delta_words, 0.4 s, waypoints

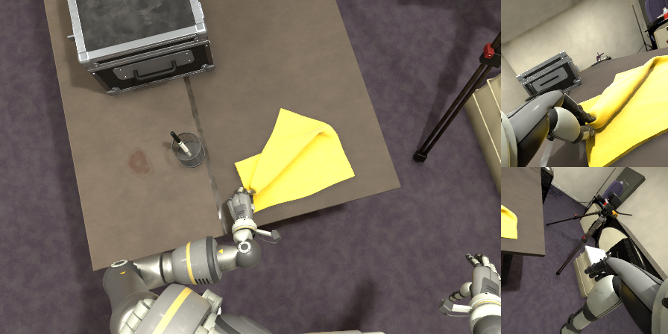R 454 928 -52, 0 100 0, 50 0 87, 81, tips 13 -10 103, 18 89 104, 3 89 105, -11 90 102, -24 88 86. L -15 1161 164, 15 88 45, 33 38 -86, 0, tips 13 -31 105, 21 -43 106, 4 -43 105, -8 -36 47, -18 -35 43. Camera 1181, -1 98 21, 100 1 0

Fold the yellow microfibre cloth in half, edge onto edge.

R right 0 L down 1 open 33t499514499i499480499m501479500r500502506l501501504
